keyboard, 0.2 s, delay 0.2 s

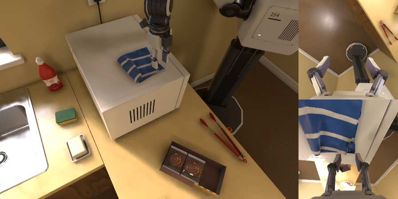R 62 515 516, 9 99 -11, 77 0 64, 41. L 768 444 275, 0 100 0, -96 0 27, 96. Camera 844, 3 84 55, 100 -4 0

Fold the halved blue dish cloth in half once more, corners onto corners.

R> f9 x1
